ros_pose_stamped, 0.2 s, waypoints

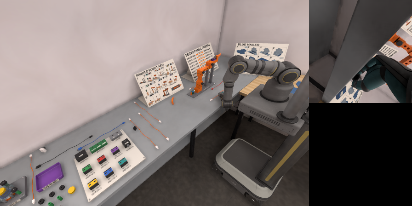R 370 -33 19, 0 -97 -25, 100 0 0, 9, tips 12 24 105, 13 54 105, 6 38 54. Base. Camera -98 996 785, 66 -42 -62, -61 -79 -11
pose: {position: {x: 0.3703, y: -0.0333, z: 0.0193}, orientation: {x: 0.557, y: 0.559, z: -0.435, w: 0.434}}
gripper: {position: 0.0089}
thumb: {thumb_x: 0.0116, thumb_y: 0.0240, thumb_z: 0.1049}
index: {index_x: 0.0128, index_y: 0.0535, index_z: 0.1055}
middle: {middle_x: 0.0055, middle_y: 0.0375, middle_z: 0.0542}
base: {forward: 0.0000, left: 0.0000, turn_left: 0.000}

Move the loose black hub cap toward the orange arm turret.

pose: {position: {x: 0.3703, y: -0.0333, z: 0.0173}, orientation: {x: 0.559, y: 0.559, z: -0.432, w: 0.434}}
gripper: {position: 0.0000}
thumb: {thumb_x: 0.0128, thumb_y: 0.0321, thumb_z: 0.1028}
index: {index_x: 0.0139, index_y: 0.0458, index_z: 0.1035}
middle: {middle_x: 0.0055, middle_y: 0.0377, middle_z: 0.0543}
base: {forward: 0.0005, left: 0.0006, turn_left: 0.000}
